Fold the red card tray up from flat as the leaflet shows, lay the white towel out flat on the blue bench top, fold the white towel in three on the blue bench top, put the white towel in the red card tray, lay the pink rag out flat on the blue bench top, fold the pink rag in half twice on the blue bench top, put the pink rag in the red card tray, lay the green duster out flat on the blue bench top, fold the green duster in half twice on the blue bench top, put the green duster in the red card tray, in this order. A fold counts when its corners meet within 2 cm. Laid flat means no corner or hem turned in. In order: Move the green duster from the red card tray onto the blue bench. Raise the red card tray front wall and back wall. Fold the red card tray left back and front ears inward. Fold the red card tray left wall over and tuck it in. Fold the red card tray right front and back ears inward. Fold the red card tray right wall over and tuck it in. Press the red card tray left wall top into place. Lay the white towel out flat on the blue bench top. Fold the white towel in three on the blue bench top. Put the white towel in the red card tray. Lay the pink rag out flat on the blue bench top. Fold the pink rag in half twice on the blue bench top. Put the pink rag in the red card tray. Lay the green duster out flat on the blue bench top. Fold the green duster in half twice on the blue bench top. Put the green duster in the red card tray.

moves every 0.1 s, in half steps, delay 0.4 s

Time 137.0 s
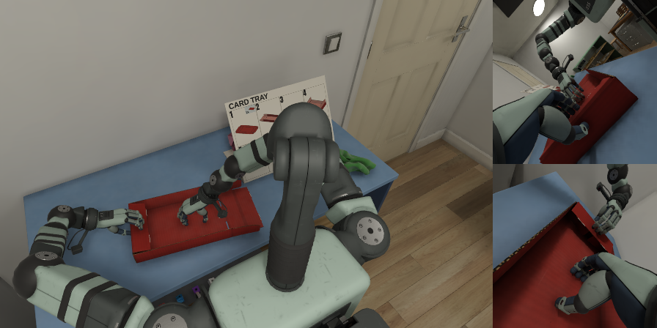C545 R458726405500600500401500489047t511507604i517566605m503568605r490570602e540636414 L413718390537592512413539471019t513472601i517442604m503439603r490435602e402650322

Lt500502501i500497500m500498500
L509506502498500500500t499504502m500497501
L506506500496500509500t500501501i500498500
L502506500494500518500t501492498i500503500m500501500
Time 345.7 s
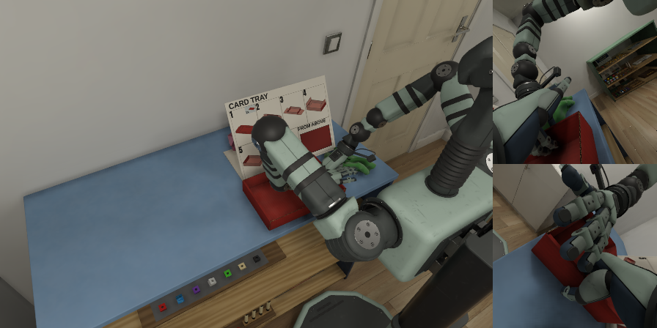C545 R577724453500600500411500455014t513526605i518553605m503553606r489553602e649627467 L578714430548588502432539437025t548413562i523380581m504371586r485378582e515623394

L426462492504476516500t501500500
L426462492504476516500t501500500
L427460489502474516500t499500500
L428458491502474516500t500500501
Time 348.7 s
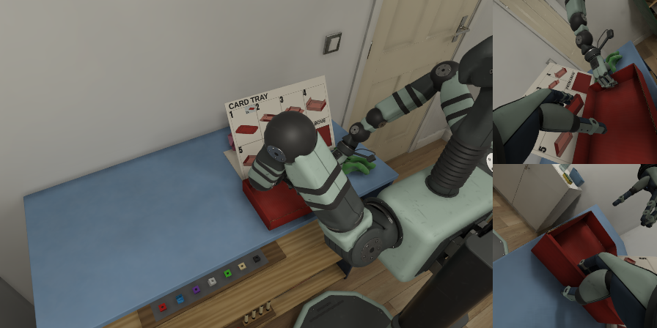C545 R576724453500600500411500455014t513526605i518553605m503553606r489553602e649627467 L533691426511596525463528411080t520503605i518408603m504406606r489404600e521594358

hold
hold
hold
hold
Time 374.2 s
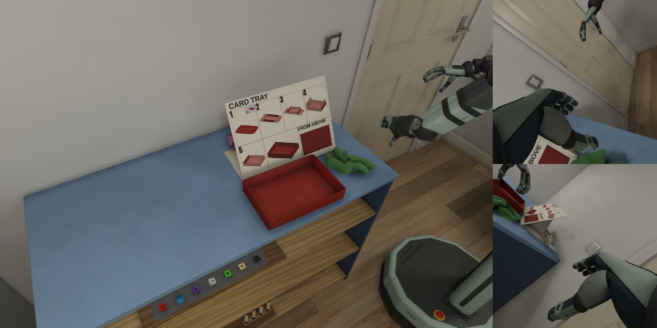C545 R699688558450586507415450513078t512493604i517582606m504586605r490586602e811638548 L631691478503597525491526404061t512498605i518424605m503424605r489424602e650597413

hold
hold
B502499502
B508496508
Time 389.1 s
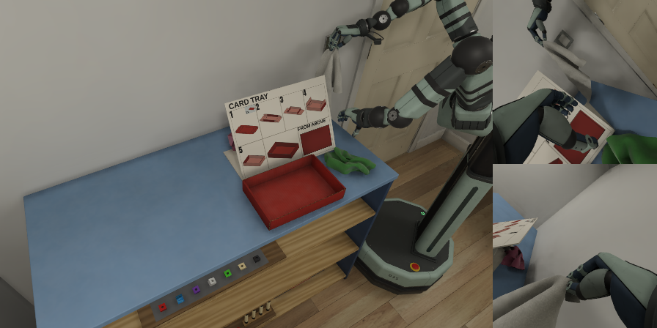C545 R584651562447585496415447492000t513532605i518542605m504539606r490538602e691607601 L595692489492597525532526409061t512498605i518424605m503424605r489424602e640596440

hold
R504492501 L502492501
R504478501e499486502 L502478501e499482502
R504462501e497470503 L504462499e498466500
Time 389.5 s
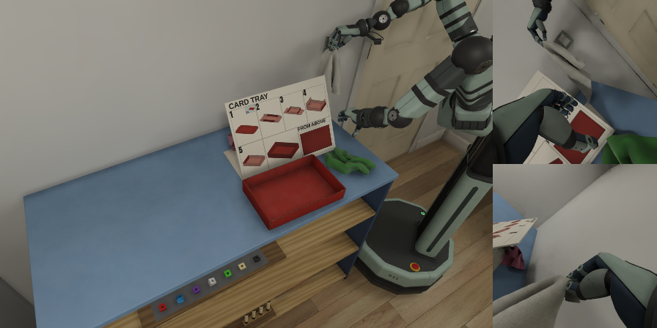C545 R584651562447585496415447492000t513532605i518542605m504539606r490538602e691607601 L595692489492597525532526409061t512498605i518424605m503424605r489424602e640596440

R504452501e498458500 L504452499e500456500
R504450501498500500500e500458498 L504450501e502456501
R502452500e500460498 L502454501e500458502
R502460501e496462499 L502460500e496462501
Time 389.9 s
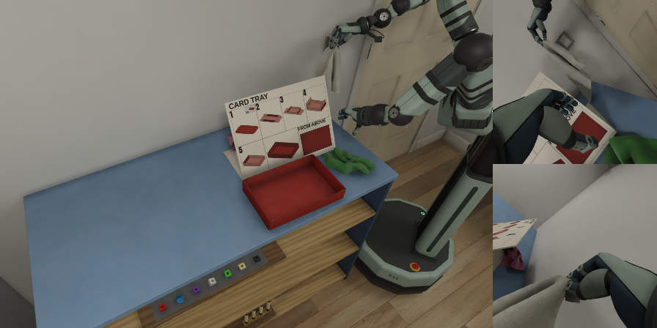C545 R584646562447585496415447492000t513532605i518542605m504539606r490538602e691603601 L595687489492597524532526409061t512498605i518424605m503424605r489424602e641592440

R502462501e496462501 L502460500e494462501
R502460501e496462501 L502460500e496462501
R504458499e498462499 L502458501e496462501
R504464499e496464501 L504464501e492464500
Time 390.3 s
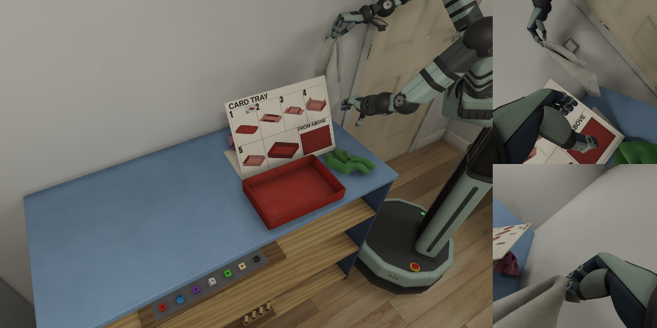C545 R584636562447585495416447493000t513532605i518542605m504539606r490538602e691593601 L595677489492597525532526409061t512498605i518424605m503424605r489424602e642583440

R504478501e493474504 L504478499e485476500
hold
R502500501
L502498501
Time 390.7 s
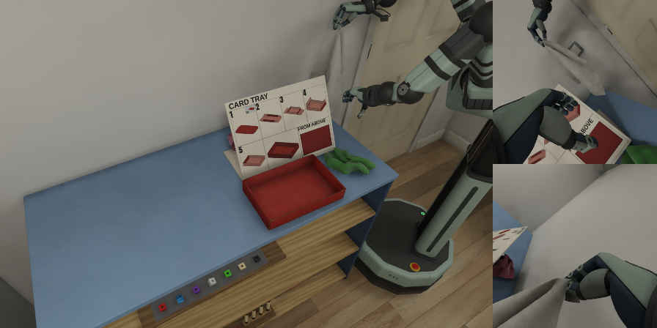C545 R584628562447585495416447493000t513532605i518542605m504539606r490538602e691585601 L595668489492597525532526409061t512498605i518424605m503424605r489424602e642574440

hold
hold
hold
hold
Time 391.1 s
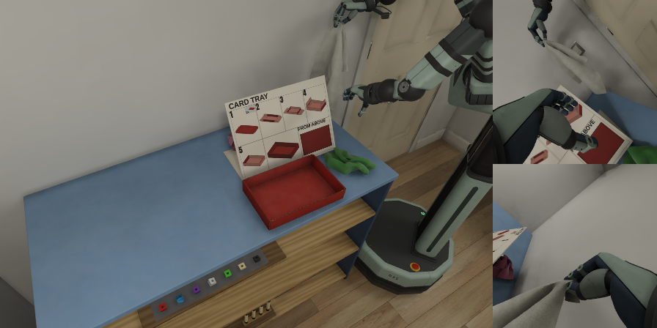C545 R584628562447585495415447493000t513532605i518542605m504539606r490538602e691583602 L595668489492597525532526409061t512498605i518424605m503424605r489424602e640573440

R515496509500508510500
R529492515501516520500
R536490520502518524500
R538492521501518522500
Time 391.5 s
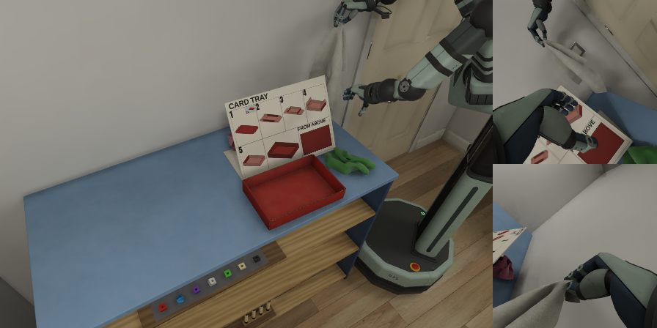C545 R584627562447585495415447493000t513532605i518542605m504539606r490538602e691583602 L595668489492597525532526409061t512498605i518424605m503424605r489424602e641573440

R536494520501518522500
R532494519501518522500
R532494519501518522500
R531494517501518522500
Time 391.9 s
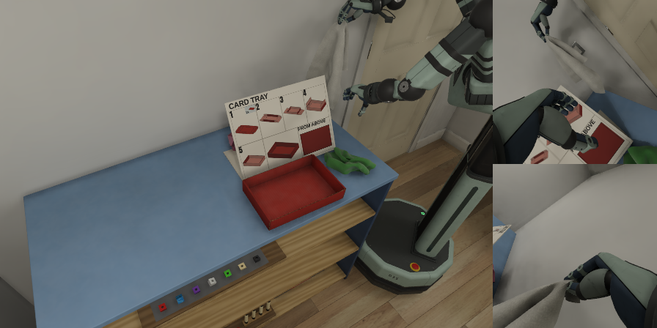C545 R590625567434575503425434502000t513532605i518542605m504539606r490538602e695582604 L595668489492597525532526409061t512498605i518424605m503424605r489424602e641573440

R521494509501510514500
R509496502
R503498503500502500500
R502500501
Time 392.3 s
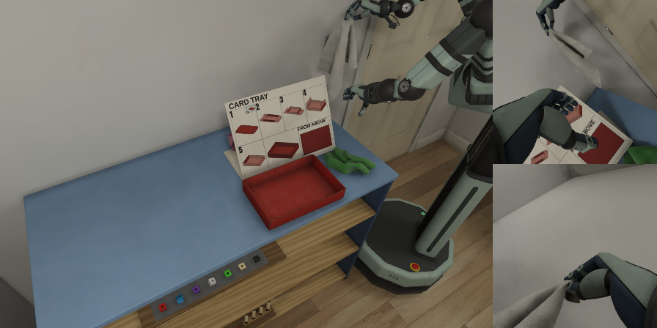C545 R596624571423563514438422511000t513532605i518542605m504539606r490538602e696581603 L595668489492597525532526409061t512498605i518424605m503424605r489424602e640573440

hold
hold
hold
hold
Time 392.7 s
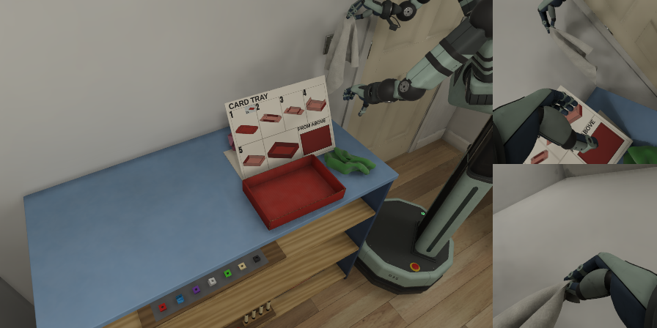C545 R597624572422561515440421512000t513532605i518542605m504539606r490538602e696581603 L595668489492597525532526409061t512498605i518424605m503424605r489424602e640573440

hold
R506496499
hold
hold
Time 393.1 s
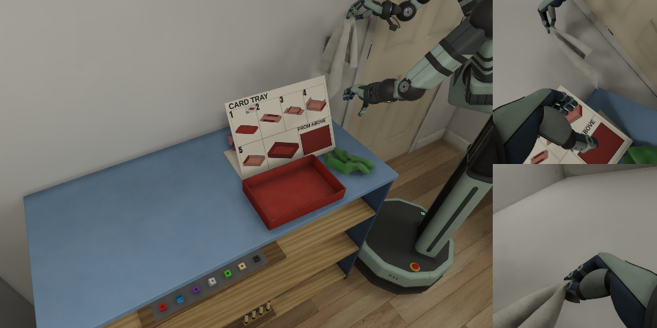C545 R597624572423561515440421512000t513532605i518542605m504539606r490538602e696581602 L595668489492597525532526409061t512498605i518424605m503424605r489424602e640573440

R502500501
hold
hold
hold
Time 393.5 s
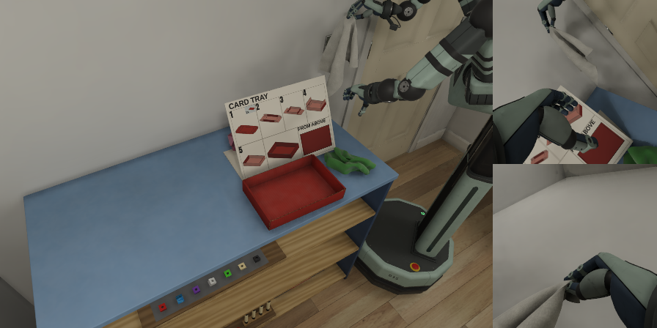C545 R597623571423561515440421512000t513532605i518542605m504539606r490538602e696580602 L595668489492597525532526409061t512498605i518424605m503424605r489424602e640573440

hold
hold
B496502496
R504498499 B490507489
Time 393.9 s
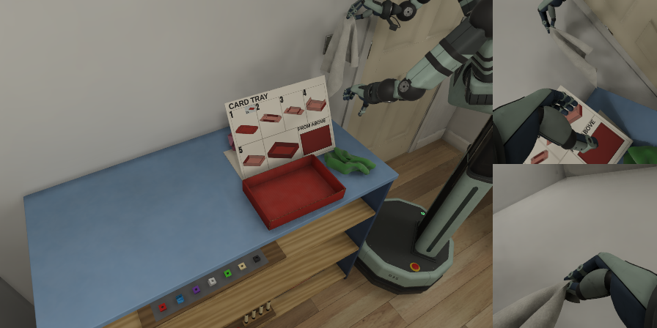C545 R597624572423561515440421512000t513532605i518542605m504539606r490538602e696581602 L595668489492597525532526409061t512498605i518424605m503424605r489424602e640573440

B482513481
B474518473
B466523466
B461528460
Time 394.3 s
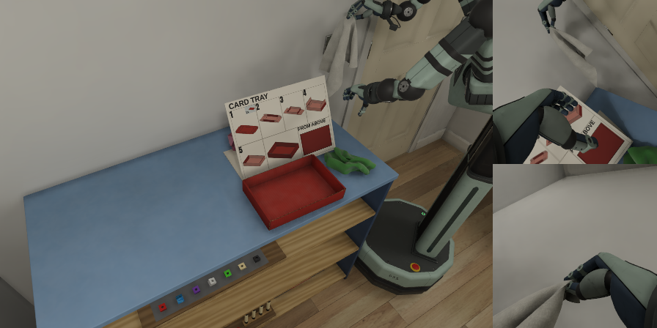C545 R599624572423562516440421513000t513532605i518542605m504539606r490538602e699581601 L596668489492597524531526408061t512498605i518424605m503424605r489424602e641573439

B456532454
B452536449
B448538445
B447539444
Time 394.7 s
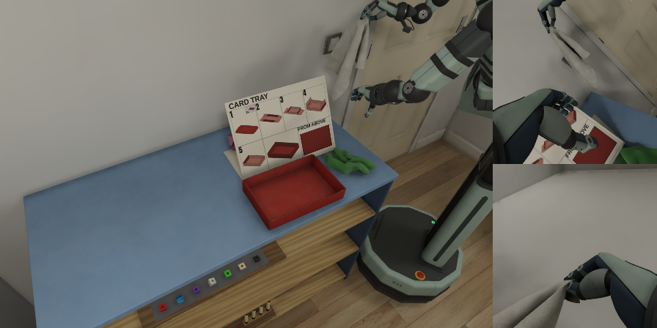C545 R615623568425561524442421519000t513532605i518542605m504539606r490538602e717580587 L604667486494597525522526406061t512498605i518424605m503424605r489424602e643572431

B446540443
B446541442
B447539443
B449537447
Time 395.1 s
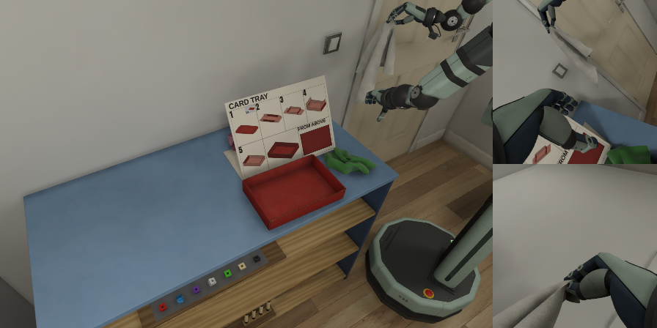C545 R639624559430561536445421528000t513532605i518542605m504539606r490538602e742581561 L615668480499597526506526404061t512498605i518424605m503424605r489424602e644573420

B453535451
B456532454
B463527460
B468522467
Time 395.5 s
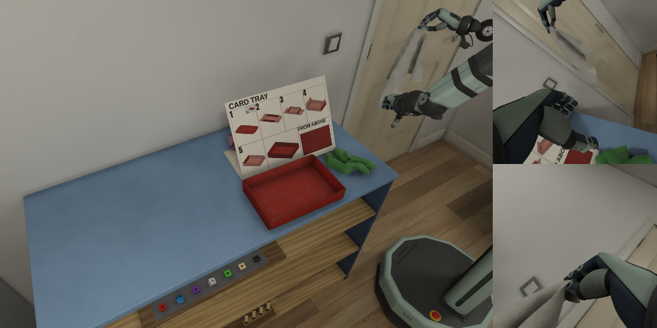C545 R663623545437561548451421537000t513532605i518542605m504539606r490538602e765581530 L625668471503597526489526404061t512498605i518424605m503424605r489424602e644573408

B475517474
B483512482
B491507490
hold
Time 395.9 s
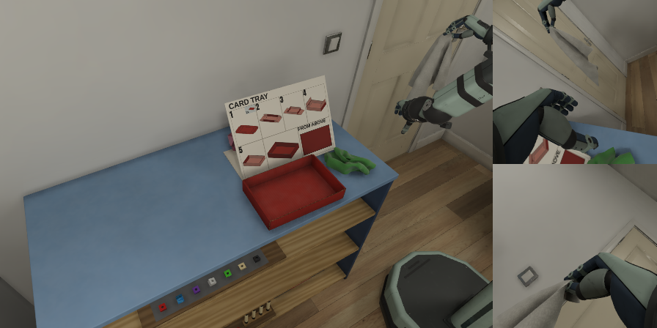C545 R678623532444561555456421543000t513532605i518542605m504539606r490538602e777581505 L631668464506597525477526406061t512498605i518424605m503424605r489424602e642573399

hold
hold
hold
hold
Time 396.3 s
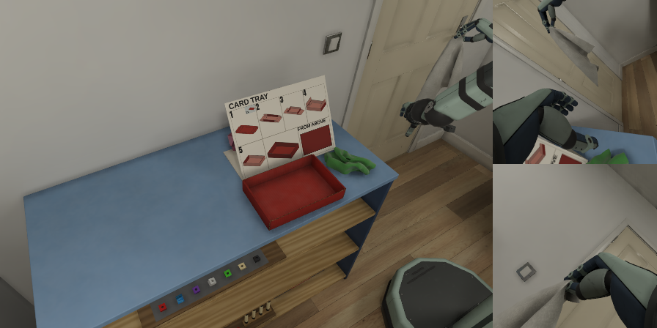C545 R682623528446561557458421544000t513532605i518542605m504539606r490538602e780581498 L633668462507597525474526407061t512498605i518424605m503424605r489424602e641573397

hold
hold
hold
hold
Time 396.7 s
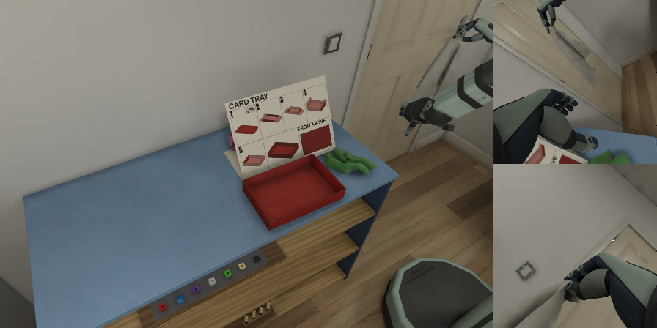C545 R682624529445561557458421544000t513532605i518542605m504539606r490538602e780581498 L633668463507597525474526407061t512498605i518424605m503424605r489424602e641573396

hold
hold
hold
hold
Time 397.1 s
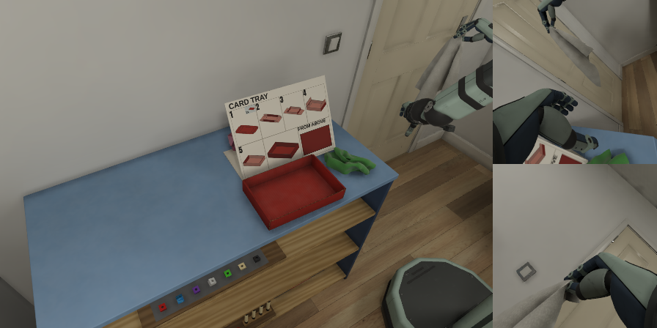C545 R682624529445561557458421544000t513532605i518542605m504539606r490538602e780581498 L632668463507597525474526407061t512498605i518424605m503424605r489424602e641573396

hold
hold
hold
hold
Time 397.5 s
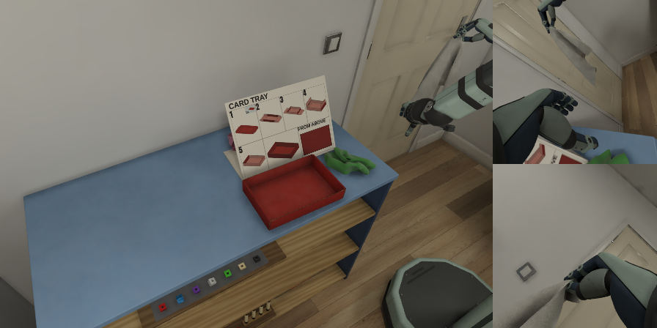C545 R682623529445561557458421544000t513532605i518542605m504539606r490538602e780581497 L633668462507597525474526407061t512498605i518424605m503424605r489424602e641573396

hold
hold
hold
hold
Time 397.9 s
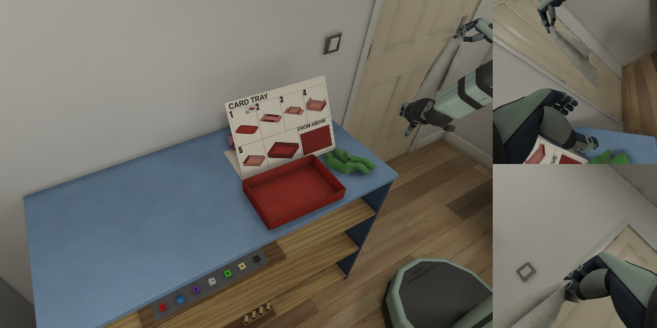C545 R682624529445561557458421544000t513532605i518542605m504539606r490538602e780581497 L633668463507597525474526407061t512498605i518424605m503424605r489424602e641573396

hold
hold
hold
hold
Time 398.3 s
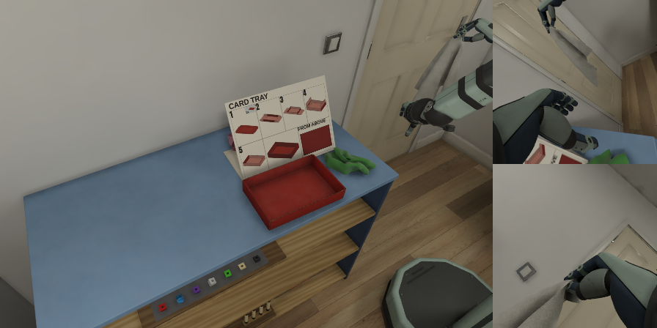C545 R682624529445561557458421544000t513532605i518542605m504539606r490538602e780581497 L633668463507597525474526407061t512498605i518424605m503424605r489424602e641573396

hold
hold
hold
hold
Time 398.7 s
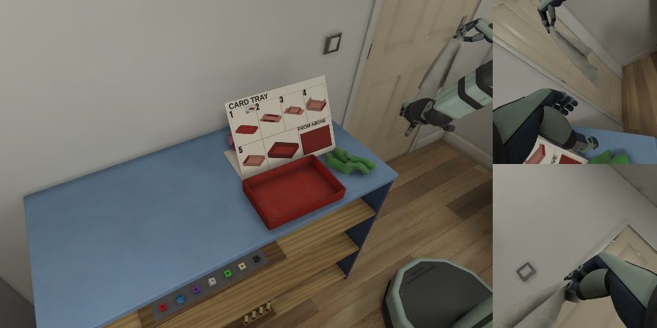C545 R682624529445561557458421544000t513532605i518542605m504539606r490538602e780581497 L633668463507597525474526407061t512498605i518424605m503424605r489424602e641573396

hold
hold
hold
hold
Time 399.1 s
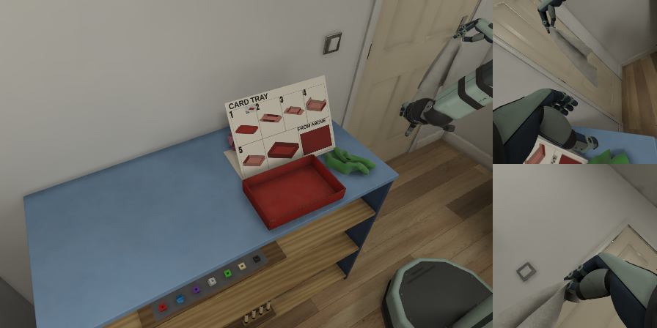C545 R682624529445561557458421544000t513532605i518542605m504539606r490538602e780581497 L633668463507597525474526407061t512498605i518424605m503424605r489424602e641573396

hold
hold
hold
hold
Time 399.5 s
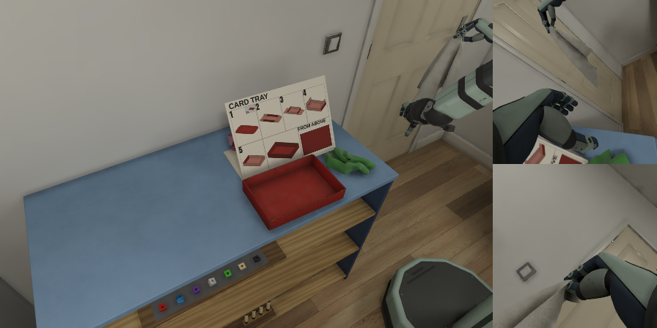C545 R682624529445561557458421544000t513532605i518542605m504539606r490538602e780581497 L633668463507597525474526407061t512498605i518424605m503424605r489424602e641573396

hold
hold
hold
hold
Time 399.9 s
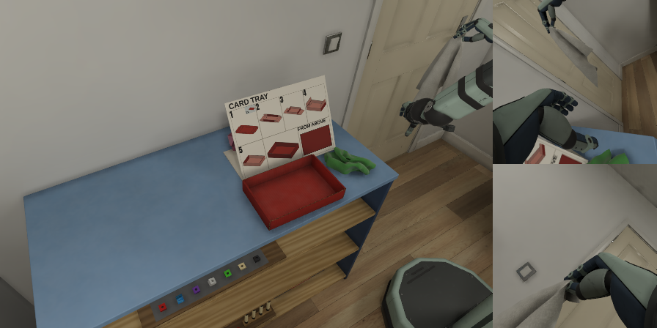C545 R682624529445561557458421544000t513532605i518542605m504539606r490538602e780581497 L633668463507597525474526407061t512498605i518424605m503424605r489424602e641573396

hold
hold
hold
hold
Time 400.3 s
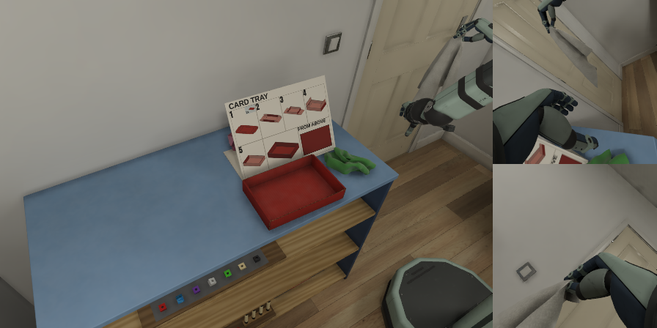C545 R682624529445561557458421544000t513532605i518542605m504539606r490538602e780581497 L633668463507597525474526407061t512498605i518424605m503424605r489424602e641573396

L493498520500494485500
L484496541499490473500
L477498549498488468500
L479500549500488467500
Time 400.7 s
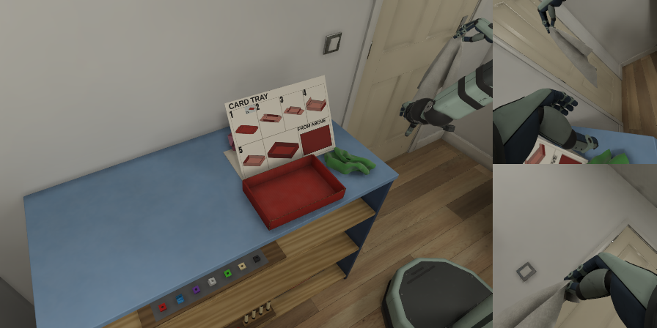C545 R682624529445561557458421544000t513532605i518542605m504539606r490538602e780581497 L633668463507597525474526407061t512498605i518424605m503424605r489424602e641573396

L481498546500486467500
L482494542500486469500
L481494540500488469500
L480496542500488467500
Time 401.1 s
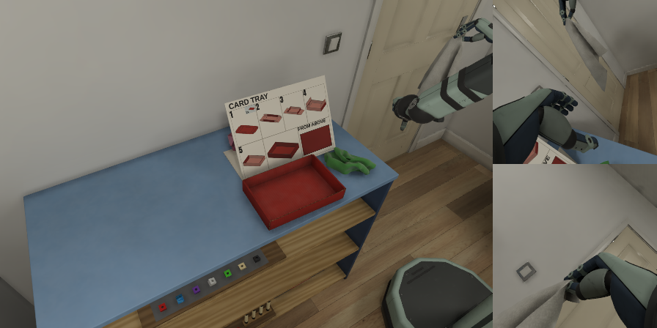C545 R682624529446561557458421544000t513532605i518542606m504539606r490538602e780581498 L629668473527593525488529405061t512498605i518424605m503424605r490424602e633580399

L482500542500488467500
L482502542500486467500
L480498544500486469500
L482496542501488471500
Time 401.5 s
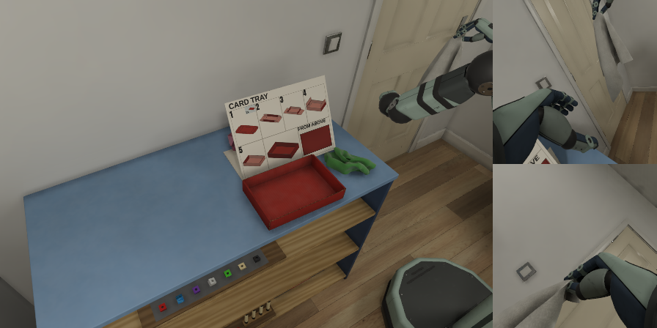C545 R682623529445561557458421544000t513532605i518542606m504539606r490538602e780581497 L624666483547584528505530405061t512498605i518424605m503424605r490424602e625589401

L491496523501492481500
L500498506
hold
hold
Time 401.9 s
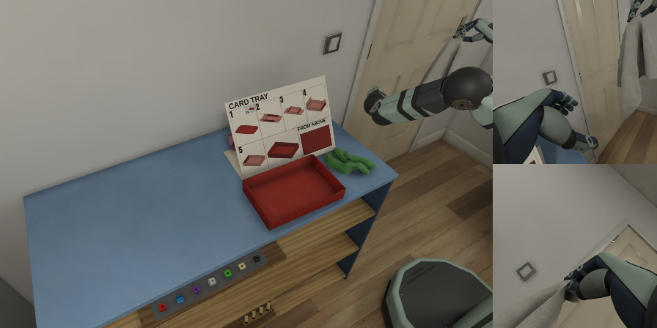C545 R682624529446561557458421544000t513532605i518542606m504539606r490538602e780581497 L620666492563570533521526406061t512498605i518424605m503424605r490424602e619600404

hold
hold
L506498499
hold
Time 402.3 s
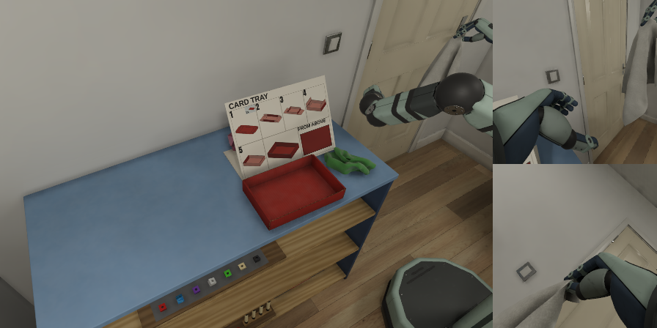C545 R682623529445561557458421544000t513532605i518542606m504539606r490538602e780581497 L620666493564568535523526406061t512498605i518424605m503424605r490424602e619602404

hold
hold
R503498497
L504498499e493510487
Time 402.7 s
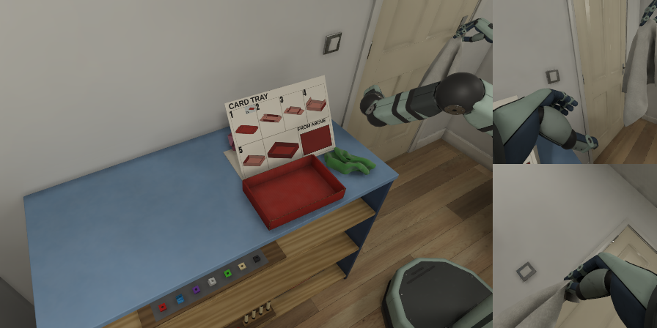C545 R682624529445561557458421544000t513532605i518542606m504539606r490538602e780581497 L620666493564568535523526406061t512498605i518424605m503424605r490424602e619601404

Le486522468
Le484530461
Le484532463
Le485534467
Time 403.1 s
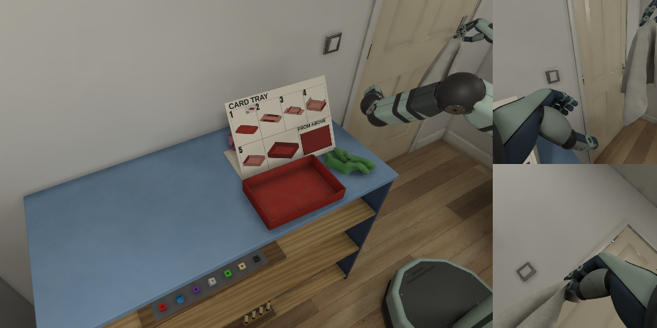C545 R682623529445561557458421544000t513532605i518542606m504539606r490538602e780580497 L620666494564568535523526406061t512498605i518424605m503424605r490424602e618602403

Le486536470
Le489538474
Le491538480
Le492536484
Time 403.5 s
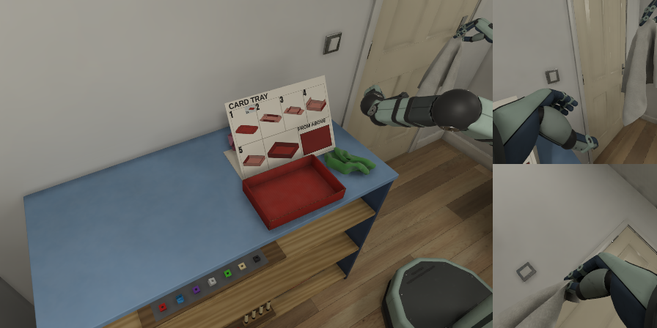C545 R682623529445561557458421544000t513532605i518542606m504539606r490538602e780580497 L620666493564568535523526406061t512498605i518424605m503424605r490424602e615609394

Le495534487
Le496534491
Le496532491
L504496499e495528497
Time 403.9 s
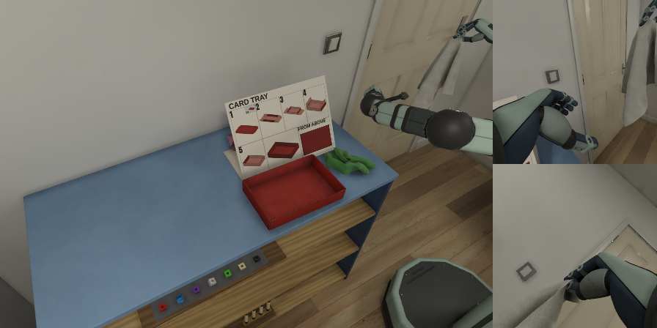C545 R682623529445561557458421544000t513532605i518542606m504539606r490538602e780580498 L620666493564568535523526406061t512498605i518424605m503424605r490424602e613617388

Le497528497
Le498528499
Le498526500
Le499524504
